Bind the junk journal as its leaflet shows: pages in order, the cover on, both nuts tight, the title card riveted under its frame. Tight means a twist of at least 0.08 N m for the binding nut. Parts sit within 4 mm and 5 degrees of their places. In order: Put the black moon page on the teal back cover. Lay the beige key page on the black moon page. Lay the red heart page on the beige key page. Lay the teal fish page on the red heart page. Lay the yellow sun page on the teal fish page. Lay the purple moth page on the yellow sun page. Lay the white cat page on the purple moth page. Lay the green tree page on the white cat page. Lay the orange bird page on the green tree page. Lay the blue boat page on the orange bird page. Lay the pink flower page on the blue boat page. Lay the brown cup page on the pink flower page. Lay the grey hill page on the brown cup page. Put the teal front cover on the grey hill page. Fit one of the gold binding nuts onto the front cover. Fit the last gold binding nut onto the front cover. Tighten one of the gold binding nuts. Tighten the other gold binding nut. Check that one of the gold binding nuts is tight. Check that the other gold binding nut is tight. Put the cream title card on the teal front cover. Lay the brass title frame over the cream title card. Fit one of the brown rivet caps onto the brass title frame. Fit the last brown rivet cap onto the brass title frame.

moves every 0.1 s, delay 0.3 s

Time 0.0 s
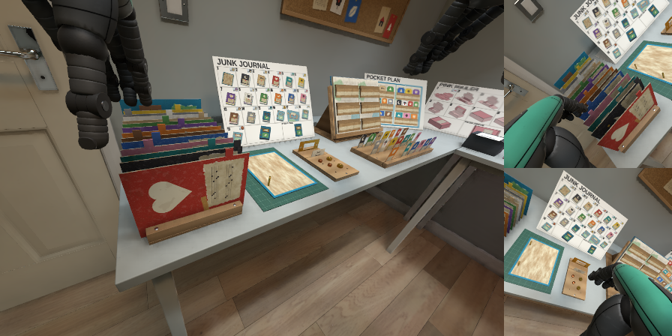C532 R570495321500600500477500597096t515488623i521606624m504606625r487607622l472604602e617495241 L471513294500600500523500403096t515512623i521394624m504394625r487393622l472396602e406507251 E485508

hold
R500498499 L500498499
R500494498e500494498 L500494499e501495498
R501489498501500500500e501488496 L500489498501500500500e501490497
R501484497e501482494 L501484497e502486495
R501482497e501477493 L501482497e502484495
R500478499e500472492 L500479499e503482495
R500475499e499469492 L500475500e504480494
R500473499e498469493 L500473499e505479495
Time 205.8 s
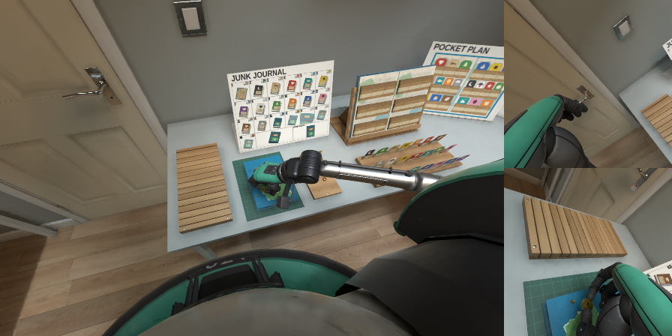C555 R510635320500600500412501548005t517533606i519560608m506545563r490543556l478542551e609566280 L410517312500600500524500403096t515512623i521394624m504394625r487393622l472396602e375520233 E486554

R499502500500500500500
R499501500
hold
R500500500
hold
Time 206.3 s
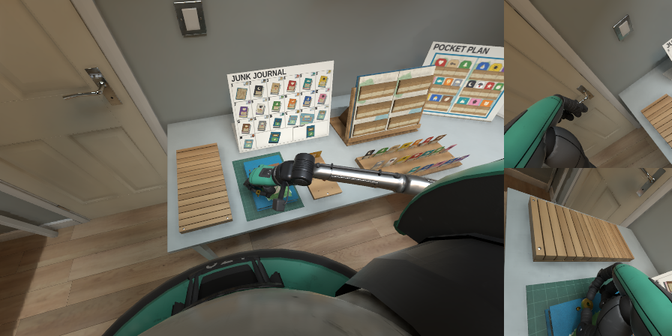C555 R507639320500600500411500546005t517533606i519560608m506545563r490543556l478542551e606569282 L410517312500600500524500403096t515512623i521394624m504394625r487393622l472396602e375520233 E486554

hold
R501503500
R501507499
R501508499
R500508500
R500505500
hold
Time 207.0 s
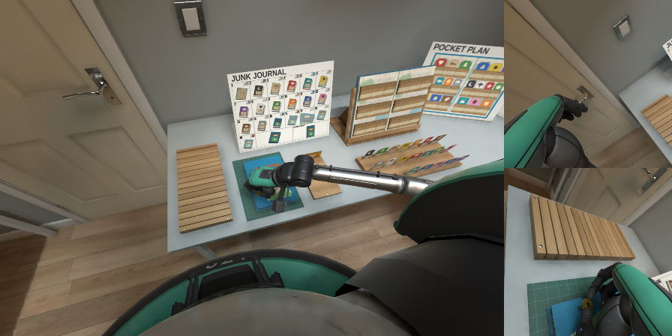C555 R507641320500600500411500546005t517533606i519560608m506545563r490543556l478542551e606569281 L410517312500600500524500403096t515512623i521394624m504394625r487393622l472396602e375520233 E486554

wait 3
R500500500
R500501500
hold
R500502499500511500500
R501502499500531499500
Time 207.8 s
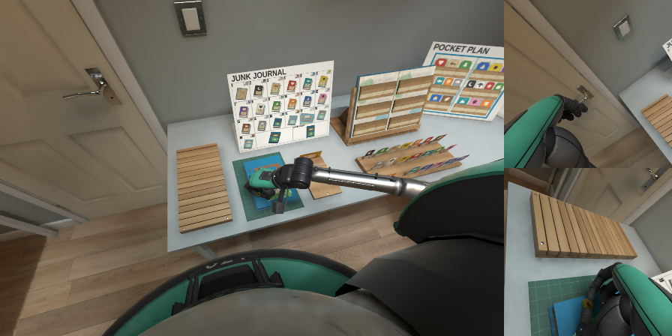C555 R507643320500600500411500546005t517533606i519560608m506545563r490543556l478542551e605570281 L410517312500600500524500403096t515512623i521394624m504394625r487393622l472396602e375520233 E486554

R501501499500546500500
R501501499501551500500t501504498i500492495
R501501499501552500500
R501501499500552500500
R501501499500552499500
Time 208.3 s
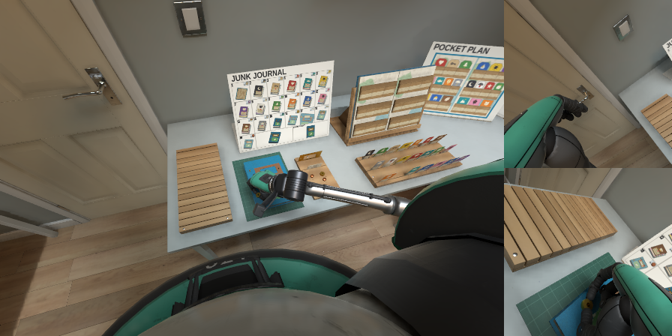C555 R508643320500600499442500582005t517533606i519560608m506545563r490543556l478542551e603578274 L410517312500600500524500403096t515512623i521394624m504394625r487393622l472396602e375520233 E486554

R500501499500552499500
R500501499500552499500
R500501499500552499500
R500500499500549499500
R499500499500531499500
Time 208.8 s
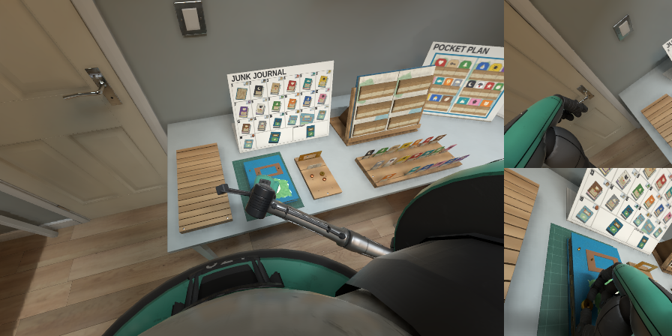C555 R508643319499600500533500594005t518532607i518559607m506545563r490543556l478542551e581597259 L410517312500600500524500403096t515512623i521394624m504394625r487393622l472396602e375520233 E486554

hold
hold
R500500500500500500500
Rt500503499i501495498
Rt500501499i500498499
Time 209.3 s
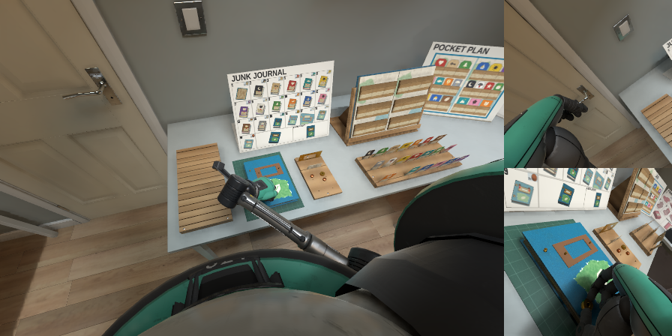C555 R508643318500600500578500562005t518532607i518559607m506545563r490543556l478542551e559603255 L410517312500600500524500403096t515512623i521394624m504394625r487393622l472396602e375520233 E486554

Rt500499500i500501500
Rt500498500i500501500
Rt500497501i500502500
Rt500497501i500503500
Rt500496500i500504500
Rt500498499i499504500m500499504r500499502l500499501
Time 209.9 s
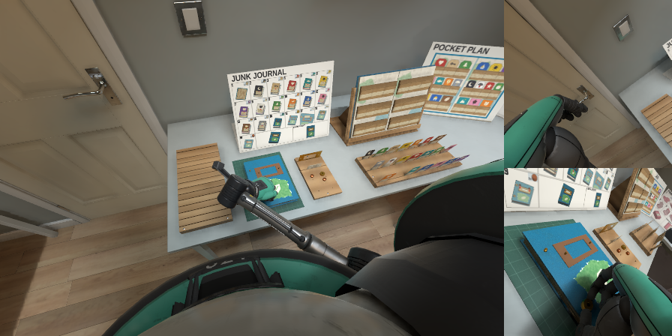C555 R508643318500600500578500562007t518531607i518561608m506545563r490543556l478542551e559603255 L410517312500600500524500403096t515512623i521394624m504394625r487393622l472396602e375520233 E486554

Rt500500499m500500506r500498506l501498505
Rm500500506r500499505l500499503
R500499500m500500506l501499505
R500495500m500499505r500500502l500499504
R501491501t500498500i500503500r500500502
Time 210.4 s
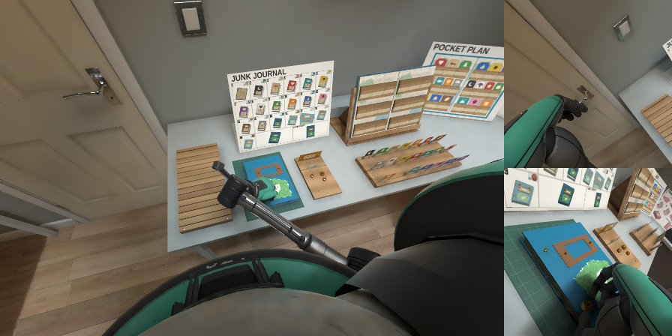C555 R508644318500600500578500562013t518528606i517566608m506544569r490541561l478540555e559603255 L410517312500600500524500403096t515512623i521394624m504394625r487393622l472396602e375520233 E486554

R508489503r500500502
R516488506r500500502l501500501
R526486510500501500500
R534484513r500500502e514499494
R540487516500501500500r500499501e511499486
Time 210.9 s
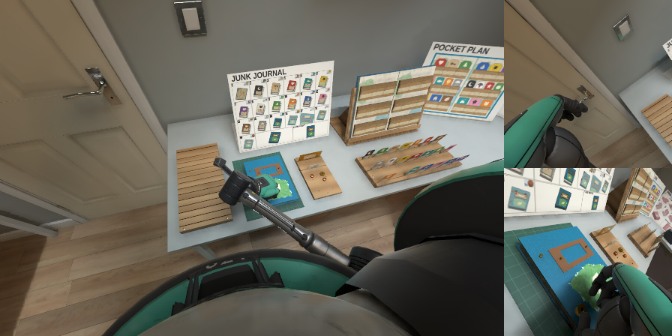C555 R510640319500600500578500562015t518526606i517569608m506543574r490541564l478539558e560603255 L410517312500600500524500403096t515512623i521394624m504394625r487393622l472396602e375520233 E486554

R543492518r500499501e511499486
R545495518500501499500
R546497518500502499500
R547498519
R548501519
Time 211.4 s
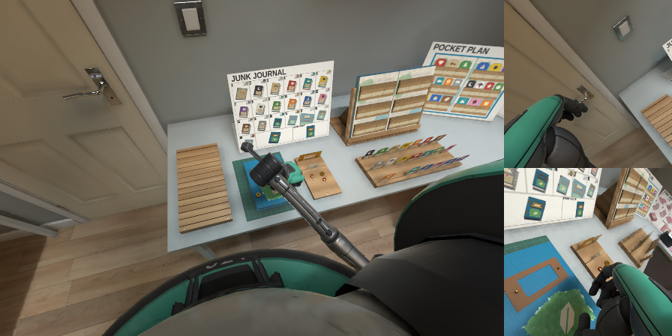C555 R530634327499600500579501561016t518526606i517569608m506543574r490540566l479539559e567602251 L410517312500600500524500403096t515512623i521394624m504394625r487393622l472396602e375520233 E486554

R548502518500501500500e524492500
R546504517e523491501
R542507517501501499500
R537511516501501499500
R525513510
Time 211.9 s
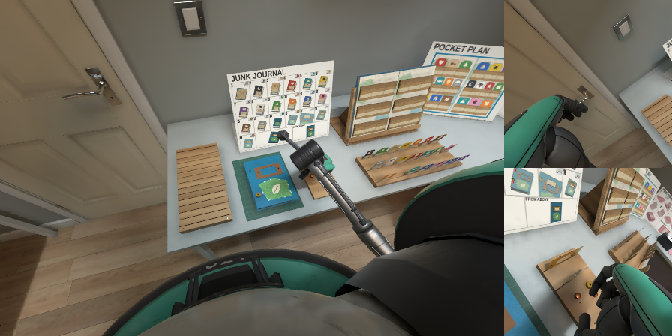C555 R555634337500600499581501559016t518526606i517569608m506543574r490540566l479539559e578599250 L410517312500600500524500403096t515512623i521394624m504394625r487393622l472396602e375520233 E486554

R514513505500501500500
R506510502
R502505501
R500502500
hold
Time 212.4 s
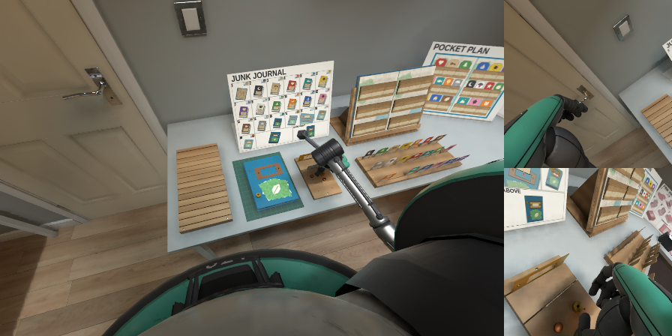C555 R570640343500600499581500558016t518526606i517569608m506543574r490540566l479539559e584596250 L410517312500600500524500403096t515512623i521394624m504394625r487393622l472396602e375520233 E486554

hold
hold
R500505500
R501510500
R501512500
R500512500
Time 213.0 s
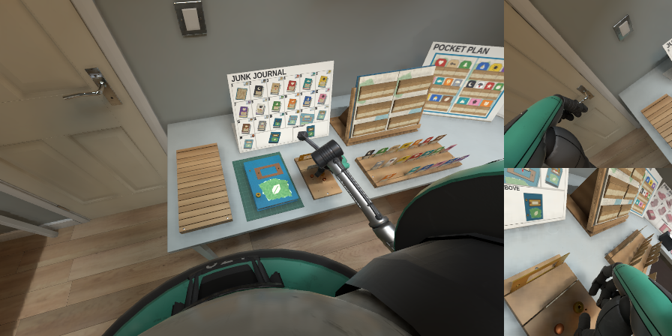C555 R570641343500600500581500558016t518526606i517569608m506543574r490540566l479539559e584597250 L410517312500600500524500403096t515512623i521394624m504394625r487393622l472396602e375520233 E486554

R500510500
R501507500
R500504500
R500502500
hold
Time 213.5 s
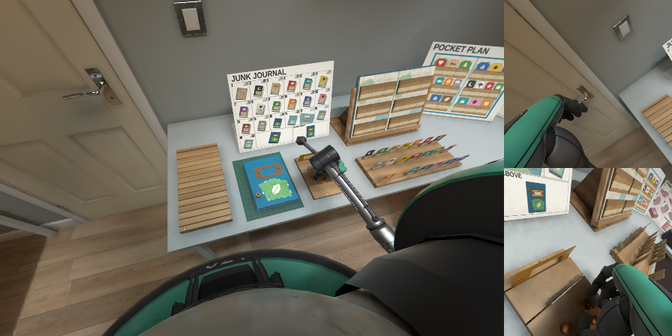C555 R570647343500600500582500558016t518526606i517569608m506543574r490540566l479539559e583597249 L410517312500600500524500403096t515512623i521394624m504394625r487393622l472396602e375520233 E486554

hold
R500500500
R500501500
hold
R500501500
Rt500505500i500495500
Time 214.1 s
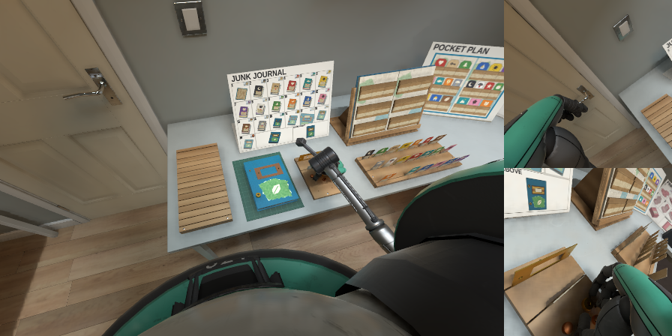C555 R570648343500600500581500558016t518526606i517569608m506543574r490540566l479539559e583597249 L410517312500600500524500403096t515512623i521394624m504394625r487393622l472396602e375520233 E486554

hold
Ri500496500
Ri501496501
R500501500t500501500i501496501
Rt500502500i501495500
Rt500499500i499500500
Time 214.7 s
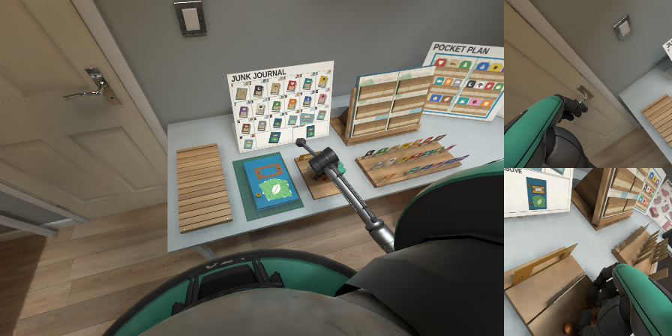C555 R570649343500600500581500558009t518530606i518564607m506543574r490540566l479539559e583597249 L410517312500600500524500403096t515512623i521394624m504394625r487393622l472396602e375520233 E486554

Rt500501499i500498499
Rt500504498i500496498m500500497r500500497l500500498
Rt501505498i501495498
Rm500500497r500500497l501500497
Rt501506498i501494498m500500497r500500497
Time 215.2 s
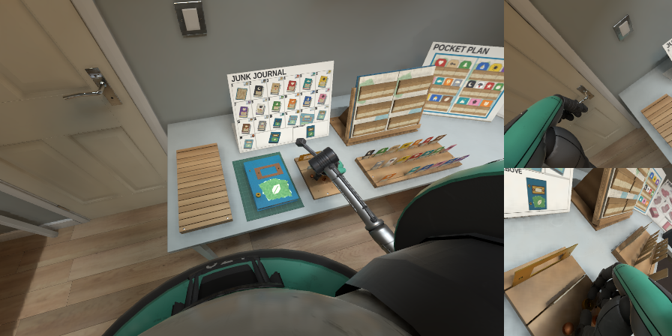C555 R570649344500600500581500558006t517531606i518561607m507543574r490540566l479539559e583597250 L410517312500600500524500403096t515512623i521394624m504394625r487393622l472396602e375520233 E486554

Rm500500497r500500497l501500498
Rt500505498m500500497r500500497l500500498
Rm500500497r500500497l500500498
R500498500
R500496500m500500497r499501498l500501498
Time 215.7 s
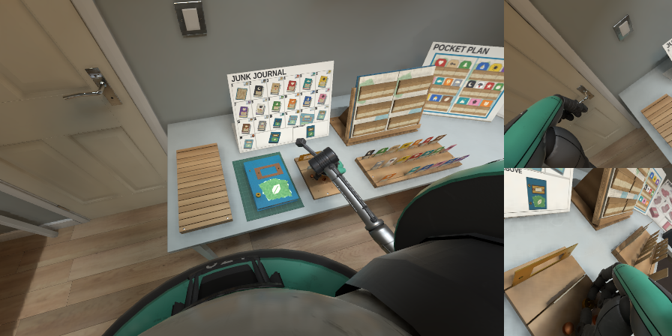C555 R570649344500600500581500558005t518532606i518560607m507543569r490540561l479540555e583597250 L410517312500600500524500403096t515512623i521394624m504394625r487393622l472396602e375520233 E486554

R500491501
R500486500
R500480500m500501499r500501499l500501499
R499475500500499500500
R493475500500495500500
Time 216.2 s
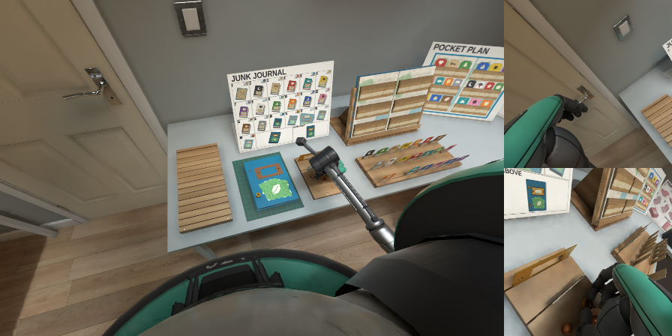C555 R570647343500600500581500558004t518533606i518560607m507543564r490541558l479540552e583597250 L410517312500600500524500403096t515512623i521394624m504394625r487393622l472396602e375520233 E486554

R485479500500488500500m500501499r500501499
R480487500500483500500
R478494500500481500500
R478498501500481500500e511494501
R479499501500481500500e512494502
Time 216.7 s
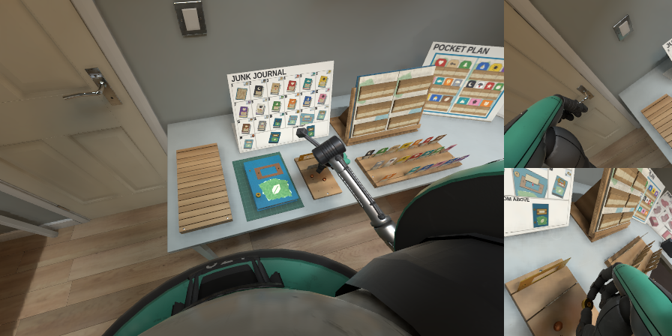C555 R567635343500600500576500565005t518533606i518560607m507545563r490542556l478541551e585596250 L410517312500600500524500403096t515512623i521394624m504394625r487393622l472396602e375520233 E486554

R479500501500481501500e510494502
R478500501500481501500
R478500501500481501500
R479500500500481500500
R478500500500481500500
